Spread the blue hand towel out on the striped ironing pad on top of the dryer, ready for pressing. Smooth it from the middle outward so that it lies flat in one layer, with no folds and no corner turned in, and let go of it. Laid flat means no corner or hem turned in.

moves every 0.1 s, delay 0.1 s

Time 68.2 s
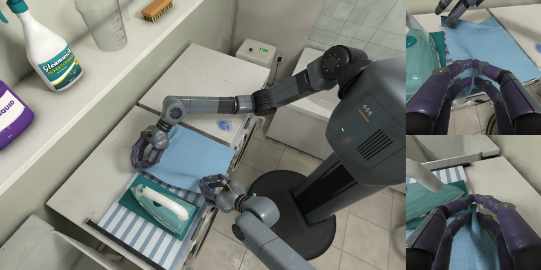C557 R439710350445562444429500570000t522496677i522508677m478511677r478491677e574695419 L508710327441559556569500573000t522504677i522492678m478489677r478510677e604630211

R497508502500497500500 L498508501500499500500
R495512502500496500500 L496512501
R494513502500495500500 L495513501500499500500
R495512502500496500500 L496511501
R496508502500497500500i500464478m500464479 L497508500500499500500i500538477r500465479
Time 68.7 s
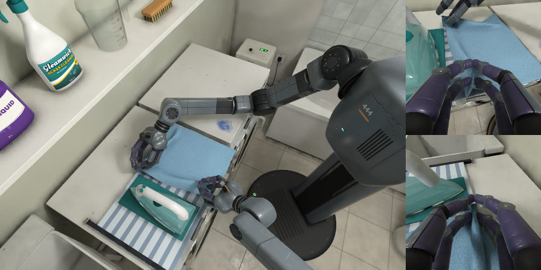C557 R437716351449562440424500565000t522496677i522508677m478511677r478491677e571694419 L506716328441559555568500573000t522504677i522492678m478489677r478510677e603634213

R496504502500497501500t500516490i500474485m500474486r500525486 L498504498t500484490i500527484m500526486r500475486
R495501504500498501500t500506496i500487493m500486494r500513494 L499501497t500494496i500514493m500515494r500486494
R494499505500499500500t500489499i500507498m500504499r500494499 L499500496t500511499i500493498m500496499r500505499
R493499505t500496500i500502499m500499499r500501499 L499500496t500503500i500499499m500502499r500499499
R493499504t500489500i500510500m500507499r500493499 L499499497t500510499i500490499m500494498r500507498
